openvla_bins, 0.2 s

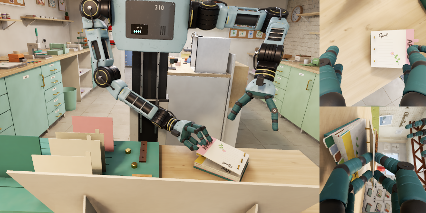R 166 131 790, 73 36 -58, 15 -91 -38, 0, tips 19 -6 130, 19 7 131, -19 7 131, -19 -6 131. L 295 46 691, -27 96 -4, -84 -21 50, 112, tips 18 66 131, 19 -66 131, -19 -66 131, -19 66 131. Base. Camera 441, 4 -94 -33

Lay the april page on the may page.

128 128 128 128 128 128 8 128 123 128 128 134 129 128 134 129 128 122 129 128 128 128 128 128 128 255 128 128 128 128 128 128 128 128 128 128 128 128 128 128 128
